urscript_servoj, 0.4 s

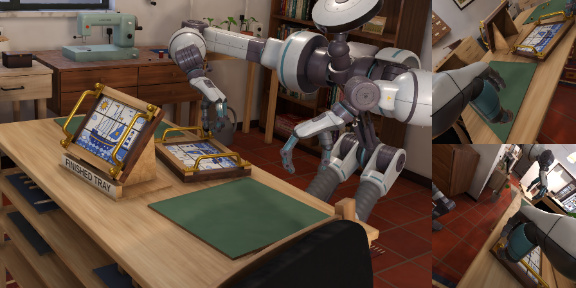R joints -32 101 69 128 121 -55 -48, 538 -237 81, 5 7 -100, 6 100 7, 32, tips 22 32 153, 29 84 155, 6 84 154. L joints 145 71 -103 118 96 -54 3, 679 257 121, 0 0 -100, -71 70 0, 66, tips 21 -15 153, 30 -101 155, 5 -101 154. Torso joints 287. Base. Camera 1997 1104 693, -70 -63 -32, -69 72 8
servoj([-0.5605, 1.7669, 1.2015, 2.2314, 2.1077, -0.9658, -0.8394]) # right
rq_move(187) # right
set_thumb([0.022, 0.032, 0.153]) # right
set_index([0.029, 0.084, 0.155]) # right
set_middle([0.006, 0.084, 0.154]) # right
servoj([2.5240, 1.2317, -1.7986, 2.0596, 1.6715, -0.9452, 0.0521]) # left
rq_move(114) # left
set_thumb([0.021, -0.015, 0.153]) # left
set_index([0.030, -0.101, 0.155]) # left
set_middle([0.005, -0.101, 0.154]) # left
set_torso([0.287])
set_base([0.000, 0.000, 0.0000])

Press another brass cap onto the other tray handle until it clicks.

servoj([-0.5511, 1.7689, 1.2058, 2.2277, 2.1169, -0.9760, -0.8360]) # right
set_index([0.029, 0.083, 0.155]) # right
set_middle([0.006, 0.084, 0.155]) # right
set_middle([0.006, -0.100, 0.154]) # left
